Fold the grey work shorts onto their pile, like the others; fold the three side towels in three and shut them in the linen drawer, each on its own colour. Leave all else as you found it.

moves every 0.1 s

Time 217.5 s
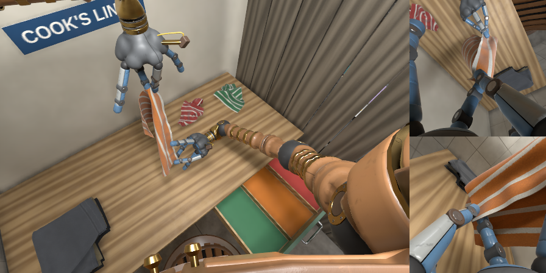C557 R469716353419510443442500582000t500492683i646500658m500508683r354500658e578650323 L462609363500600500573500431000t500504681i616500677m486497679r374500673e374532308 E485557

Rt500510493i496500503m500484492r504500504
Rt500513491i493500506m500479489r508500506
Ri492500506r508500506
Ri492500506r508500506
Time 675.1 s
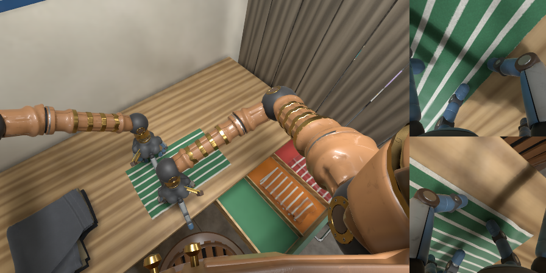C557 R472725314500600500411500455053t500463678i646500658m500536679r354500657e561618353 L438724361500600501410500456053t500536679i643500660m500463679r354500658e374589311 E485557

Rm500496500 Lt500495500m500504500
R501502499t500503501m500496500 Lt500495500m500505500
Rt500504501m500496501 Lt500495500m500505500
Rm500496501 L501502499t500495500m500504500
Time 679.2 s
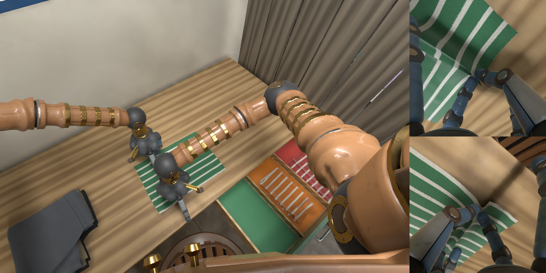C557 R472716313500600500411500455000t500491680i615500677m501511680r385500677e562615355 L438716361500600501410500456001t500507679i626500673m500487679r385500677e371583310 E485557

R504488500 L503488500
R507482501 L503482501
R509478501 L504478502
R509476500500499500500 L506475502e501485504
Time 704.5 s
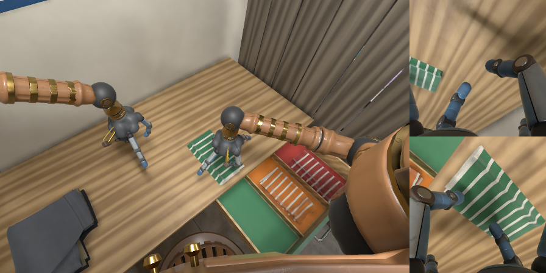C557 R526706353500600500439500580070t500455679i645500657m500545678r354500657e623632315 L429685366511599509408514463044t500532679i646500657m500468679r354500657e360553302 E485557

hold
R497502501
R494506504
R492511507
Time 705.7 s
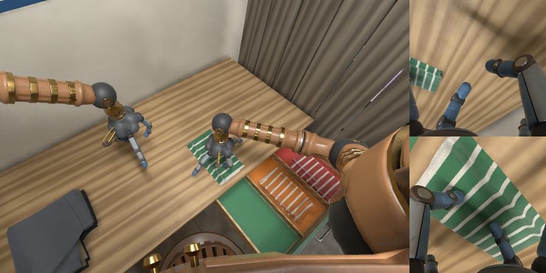C557 R519723359501600500439501579070t500455679i645500657m500545678r354500657e613638317 L429685366511599509408513463044t500532679i646500657m500468679r354500657e360553302 E485557

R500501499
R500499499
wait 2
R500500499
R500501499
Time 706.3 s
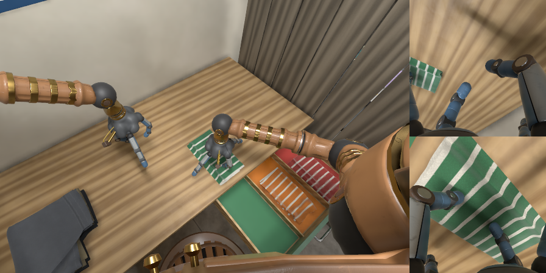C557 R519723359500600500439500579070t500455679i645500657m500545678r354500657e613638317 L429685366511599509408513463044t500532679i646500657m500468679r354500657e360554302 E485557

R500502499
R500502499
R500502499
R501502499
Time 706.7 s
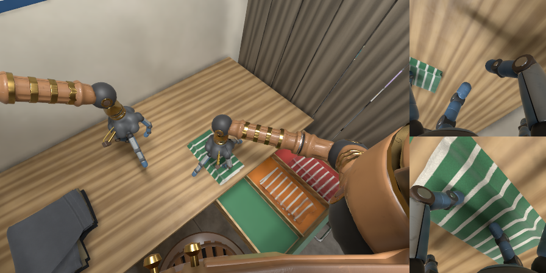C557 R519725359500600500439500579070t500455679i645500657m500545678r354500657e613639317 L429685366511599509408513463044t500532679i646500657m500468679r354500657e360554302 E485557

Rt500502500i500500501m500497500
Rt500505499i497500503m500493498r503500503
Rt500508498i492500506m500488497r508500507
Rt500506498i492500506m500492497r509500508
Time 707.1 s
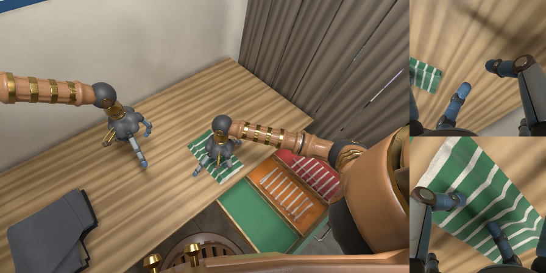C557 R519725359500600500439500579056t500461677i640500662m500537676r359500662e613639317 L429685366511599509408513463044t500532679i646500657m500468679r354500657e360554302 E485557

Rt500502500i492500506m500497500r509500507
Ri492500505m500501501
Rt500492502i508500494m500509503r492500493
R500501499t500490502i511500491
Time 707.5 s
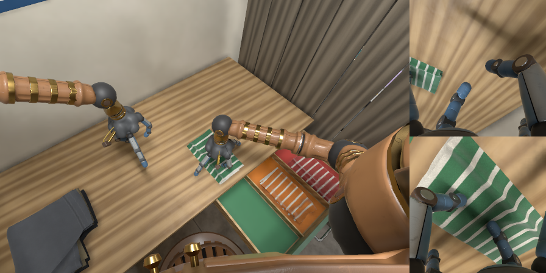C557 R519725359500600500439500579060t500459678i639500663m500539678r360500663e613639317 L429685366511599509408513463044t500532679i646500657m500468679r354500657e360554302 E485557

Rt500490503m500507502r491500492
R500502499t500492502m500506501
Rt500493502i502500499
Rt500493502m500507502
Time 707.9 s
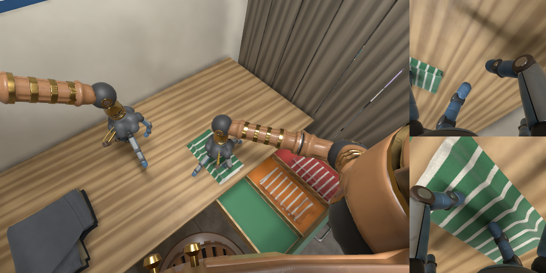C557 R519725360501600500439501579065t500457678i647500657m500542677r355500658e613639317 L429685366511599509408513463044t500532679i646500657m500468679r354500657e360554302 E485557

hold
Rt500492503m500507503
Rm500508503
hold
Rt500492503m500509503
R501502498
R503502495m500510503
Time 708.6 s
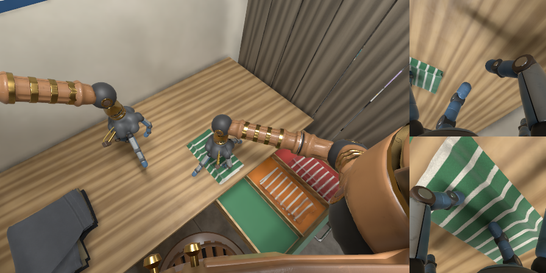C557 R519725359501600500439501579067t500456679i646500657m500543679r354500657e613639317 L429685366511599509408513463044t500532679i646500657m500468679r354500657e360554302 E485557

R506502491t500492502
R510502487m501509502
R511502485
R511502484
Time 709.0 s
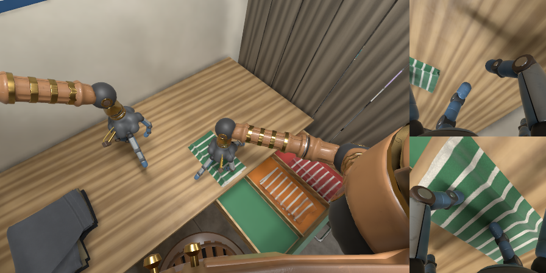C557 R522725355500600501439500579070t500455679i646500657m500545679r354500657e617639313 L429685366511599509408514463044t500532679i646500657m500468679r354500657e360554302 E485557

R511502484m500508502
R511502485t500493501
R511502485
R511502484
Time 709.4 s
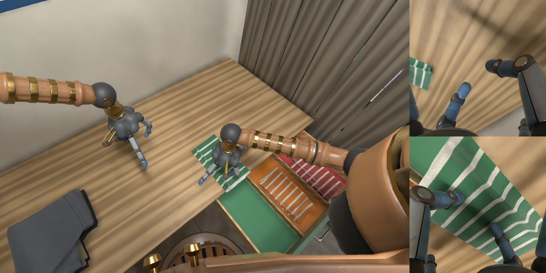C557 R527725349500600501439499579071t500455679i646500657m500545679r354500657e622638309 L429685366511599509408514463044t500532679i646500657m500468679r354500657e360554302 E485557

R510502485
R508502488m500507502
R506502492
R503502495
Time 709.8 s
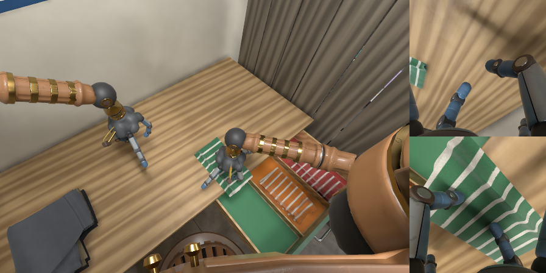C557 R530725345500600501439499579071t500455679i646500657m500545679r354500657e626637305 L429685366511599509408513463044t500532679i646500657m500468679r354500657e360554302 E485557

Rt500494502
hold
hold
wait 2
R502502497
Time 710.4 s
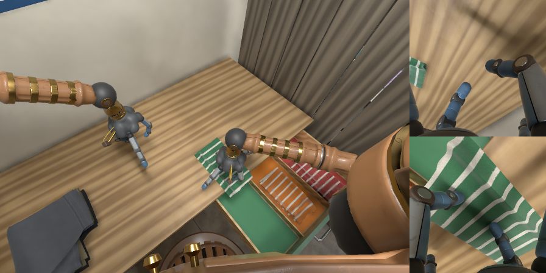C557 R530725344500600501439499579070t500455679i646500657m500545679r354500657e626637305 L429685366511599509408513463044t500532679i646500657m500468679r354500657e360554302 E485557

R503502495m500506502
R504502493
R505502493
R504502494
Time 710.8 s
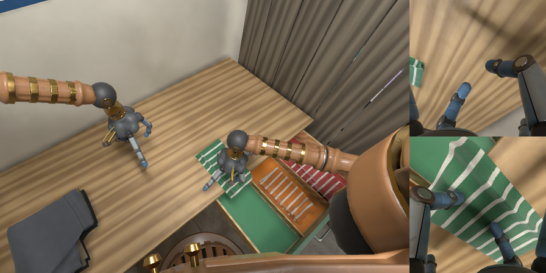C557 R532725342500600501439499579070t500455679i646500657m500545679r354500657e628636304 L429685366511599509408513463044t500532679i646500657m500468679r354500657e360554302 E485557

hold
hold
hold
hold
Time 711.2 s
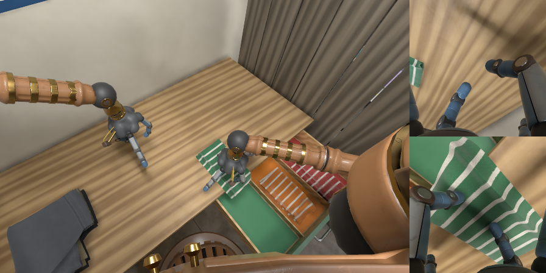C557 R532725342500600501439499579070t500455679i646500657m500545679r354500657e628636303 L429685366511599509408513463044t500532679i646500657m500468679r354500657e360554302 E485557

Rm500506502
R501500498
R501494498
R501486497500501501500t500495502
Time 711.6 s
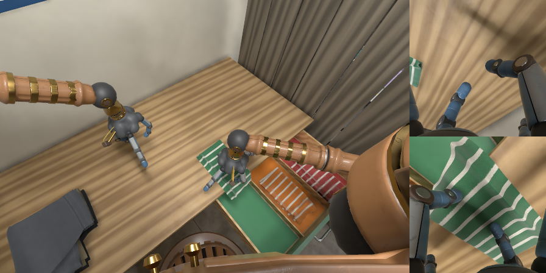C557 R532723342500600500439500579080t500450680i646500657m500550681r354500657e628636303 L429685366511599509408513463044t500532679i646500657m500468679r354500657e360554302 E485557

R501478495503501502500t500501500m500499500
R504474492504500503500t500505499m500495499
R507475490505500504500t500505498m500495498
R510477488505500504500
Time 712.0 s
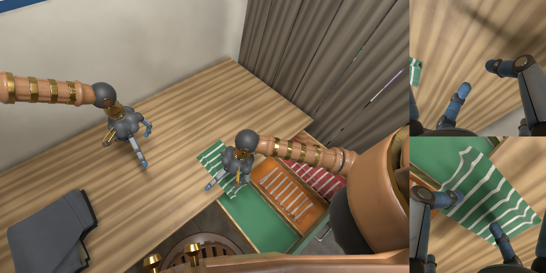C557 R535712339495600507440491580071t500455679i646500657m500546679r354500657e635632299 L429685366511599509408513463044t500532679i646500657m500468679r354500657e360554302 E485557

R512479485505500504500
R512482484504500503500
R509487488503500502500
R505492492501500502500
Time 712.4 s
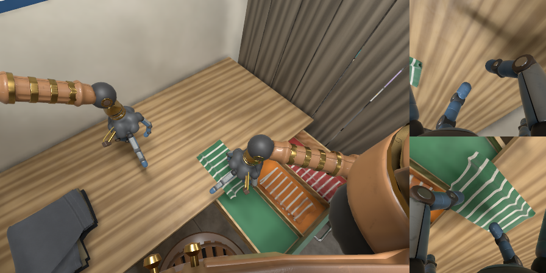C557 R539705334490599513441484579070t500455679i646500657m500545679r354500657e643627290 L429685366511599509408513463044t500532679i646500657m500468679r354500657e360554302 E485557

R502497496
R500499498500500500500
hold
hold
hold
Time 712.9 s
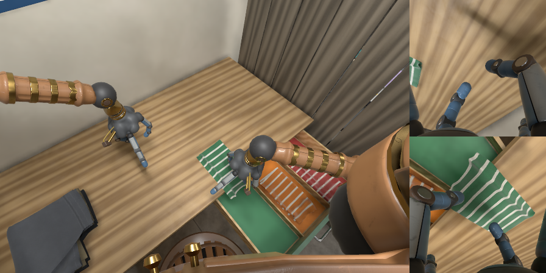C557 R539704333490599513441483579070t500455679i646500657m500545679r354500657e644626288 L429685366511599509408513463044t500532679i646500657m500468679r354500657e360554302 E485557

hold
hold
R499500500
L498499498 B500500499
R498499499500499500500 L497499497 B500500498
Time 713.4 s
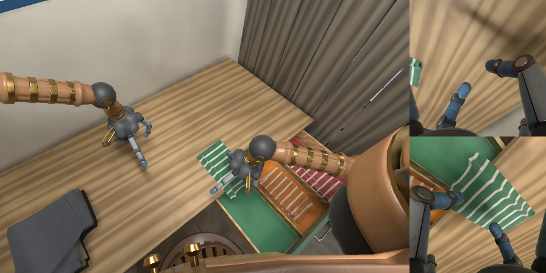C557 R539705333490599513441483579070t500455679i646500657m500545679r354500657e644626289 L429685366511599509408513463044t500532679i646500657m500468679r354500657e360554302 E485557

R497499499 L496499497501499500500 B500500496
R495500500 L495500496 B500500495
R495500501500499500500 L494500495500499500500 B500500494
R494499501500498500500 L492499495500498500500 B500500493
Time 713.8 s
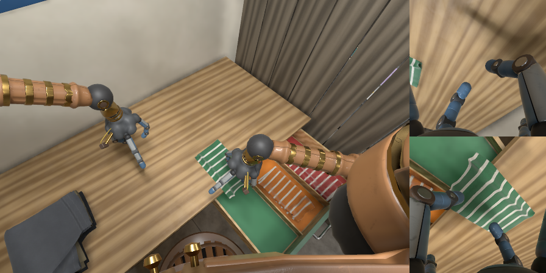C557 R537705334489599513439484578070t500455679i646500657m500545679r354500657e643627291 L426685364511599509409514461044t500532679i646500657m500468679r354500657e358553300 E485557

R494499501500498500500 L491499495500498500500e497498496 B500500492
R493500501501498500500 L490499494500498500500e497498496 B500500491
R492500501501498500500 L490499493500498500500e495499494 B500500490
R490499501500498500500 L489500491500498500500e494499493 B500500489
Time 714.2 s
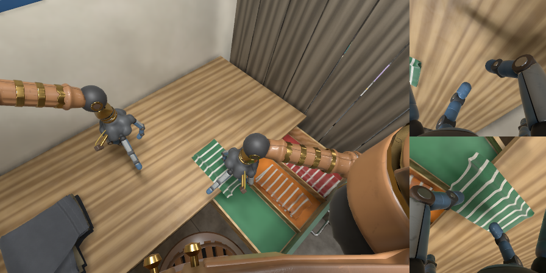C557 R534704335489599513437483576070t500455679i646500657m500545679r354500657e641628294 L422684362510599510410514458044t500532679i646500657m500468679r354500657e356551297 E485557

R489499502500498500500 L487500491500498500500e493500492 B500500488
R489499502500497500500 L486499491500497500500e492499490 B500500486
R488500501500497500500 L486500490500497500500e492499490 B500500485
R487500501500497500500 L485500489500497500500e492498490 B500500485
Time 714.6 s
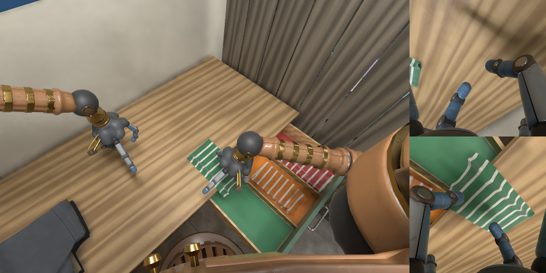C557 R528705336489599512434484573070t500455679i646500657m500545679r354500657e637630299 L416685358510599510412514455044t500532679i646500657m500468679r354500657e352551292 E485557

R487499502500496500500 L484499488500496500500 B500500484
R486500502500496500500 L484499487500496500500 B500500483
R485499501501497500500 L483499487500497500500 B500500482
R485499501501496500500 L482499486500496500500 B500500481
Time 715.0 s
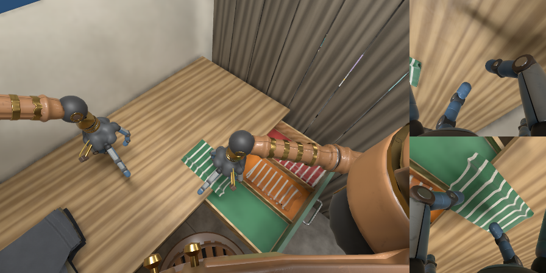C557 R522705337488599512429484569070t500455679i646500657m500545679r354500657e632632304 L408685353510599511415514450044t500532679i646500657m500468679r354500657e348550285 E485557

R484499502500496500500 L482500485500496500500e492496486 B500500481
R484499501500496500500 L481500485500496500500e493495486 B500500480
R483500501500496501500 L482499484500496500500 B500500479
R483500501500496501500 L481499483500496500500 B500500479
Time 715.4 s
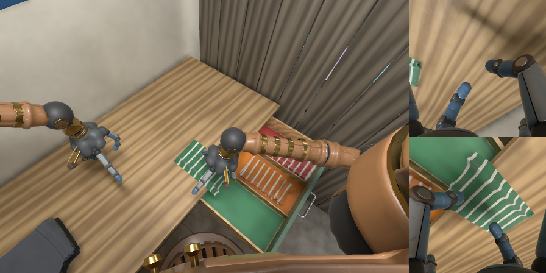C557 R514704338487599510425483564070t500455679i646500657m500545679r354500657e626634310 L400684346509599512418514444044t500532679i646500657m500468679r354500657e344546277 E485557

R482499500500495500500 L481499482499495500500 B500500478
R481499500501495500500 L481500481499495500500 B500500477
R481500500501495500500 L481500481500495500500e492495483 B500500477
R481500500500495500500 L481499480500495500500 B500500477
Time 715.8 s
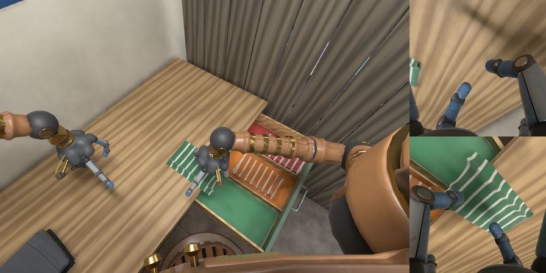C557 R506705338487599510420484558070t500455679i646500657m500545679r354500657e618636316 L391685338508599512423514438044t500532679i646500657m500468679r354500657e340545268 E485557

R481499499500496501500 L482499480500496500500 B500500477
R481499498500496501500 L482500479500496500500 B500500477
R481499499500495500500 L481499479500495500500 B500500476
R481500499501495500500 L482499478500495500500e495494481 B500500476
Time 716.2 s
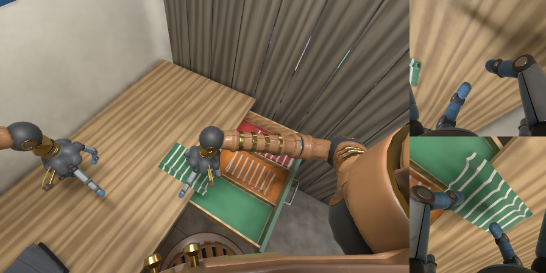C557 R497705338486599508416484552070t500455679i646500657m500545679r354500657e610638321 L382685329508599513428514432044t500532679i646500657m500468679r354500657e336543258 E485557

R481500497501495500500 L483499478500495501500 B500500476
R481499497500495501500 L483499478500495501500 B500500476
R481499497500495501500 L484499476500495500500 B500500475
R481499497500495500500 L484499476500495500500 B500500475
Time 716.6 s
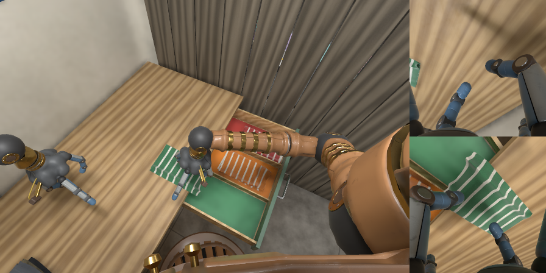C557 R488705337485599507412484545070t500455679i646500657m500545679r354500657e602640325 L374685319506599513433514427044t500532679i646500657m500468679r354500657e334541247 E485557

R481499496500495500500 L485499477500495500500 B500500476
R482500496500495501500 L486499477500495500500e498494482 B500500477
R482500495500495501500 L486499477500495500500e499494483 B500500477
R482499495500495501500 L487499477499495500500 B500500477
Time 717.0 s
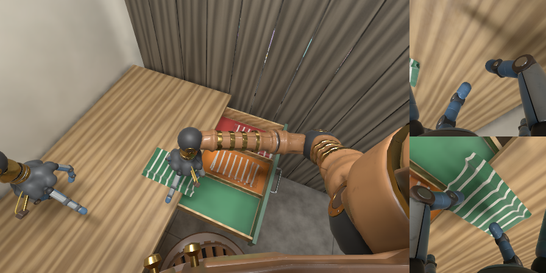C557 R479705336485599506409484538070t500455679i646500657m500545679r354500657e594640329 L367685309505599514439514422044t500532679i646500657m500468679r354500657e333538237 E485557

R483499496501496500500 L487499476499495500500 B500500477
R484499495501496500500 L488499476500496500500 B500500477
R483500494500495501500 L489499477500496500500 B500500478
R484500494500495501500 L489499478500496500500 B500500479
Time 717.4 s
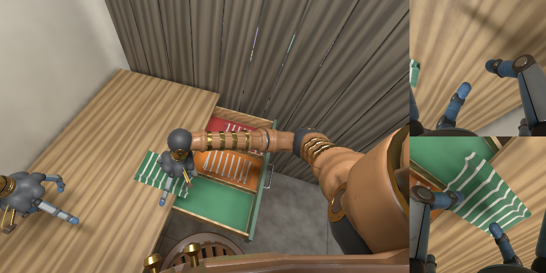C557 R471705334484599505407484532070t500455679i646500657m500545679r354500657e586641332 L361685299504599514445514418044t500532679i646500657m500468679r354500657e333536227 E485557

R485499494500496500500 L490499478500496500500 B500500479
R485499494500496500500 L491499478500495500500 B500500479
R486499494500496501500 L492499479500495500500e502496485 B500500480
R487499494500496501500 L492499479500496501500 B500500481
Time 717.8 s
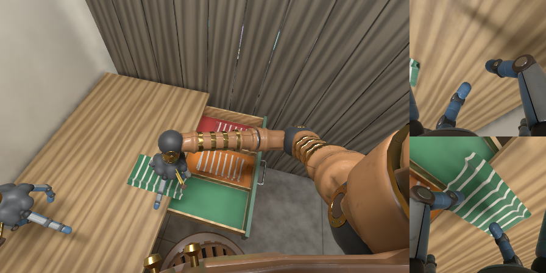C557 R464705331484599504405484526070t500455679i646500657m500545679r354500657e579641334 L357685290503599514451514414044t500532679i646500657m500468679r354500657e333534218 E485557

R487499494500497501500 L493499480500497501500 B500500482
R488500494500497500500 L493499481500497500500 B500500483
R489500494501496500500 L494499482500497500500 B500500484
R489499495501497501500 L495499482500497500500 B500500485
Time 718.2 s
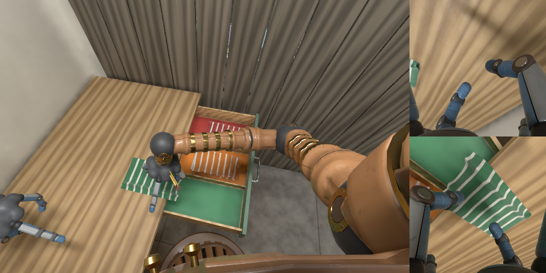C557 R458705329484599503403484520070t500455679i646500657m500545679r354500657e573642336 L353685282502599514455514412044t500532679i646500657m500468679r354500657e335533210 E485557

R490499495500497501500 L496499483500497500500 B500500485
R491499494500497500500 L496499485500497500500 B500500486
R492499495500498500500 L497499486500497500500 B500500488
R492500495500498500500 L497500486500497500500 B500500489
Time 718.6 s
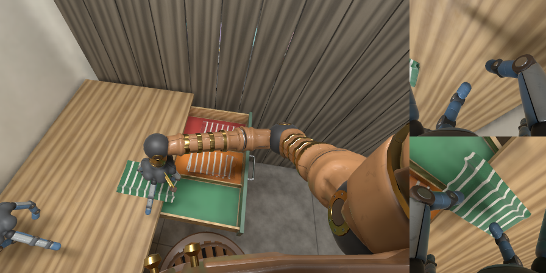C557 R453705327484599502403484517070t500455679i646500657m500545679r354500657e569642336 L351685275502599514459514410044t500532679i646500657m500468679r354500657e336532204 E485557

R493500495500498501500 L497499487 B500500489
R494499496500498501500 L498499489500498500500 B500500490
R496499497500498500500 L499499491 B500500492
R497499497 L499499492500499500500 B500500493
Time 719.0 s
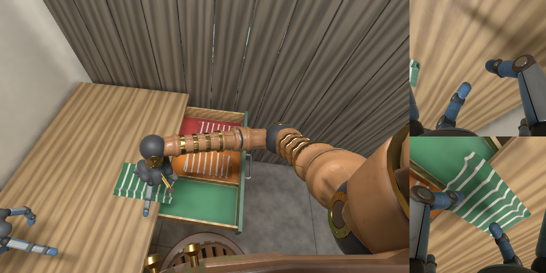C557 R451705326484599502402484514070t500455679i646500657m500545679r354500657e566641337 L349685271502599514461514409044t500532679i646500657m500468679r354500657e337531201 E485557

R497499497500499500500e494497504 L499499492500499500500 B500500494
R497500497 L499499494500499500500 B500500495
R498500497500499501500 L500499495500499500500 B500500496
hold
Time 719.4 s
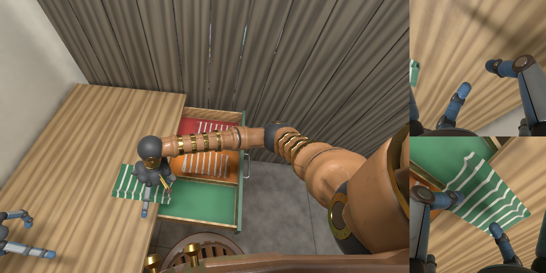C557 R449705325483599502402483512070t500455679i646500657m500545679r354500657e564641337 L349685269502599514463514408044t500532679i646500657m500468679r354500657e338530199 E485557

R501499499 L501499498 B500500499
L501499498
hold
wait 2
Re499509491
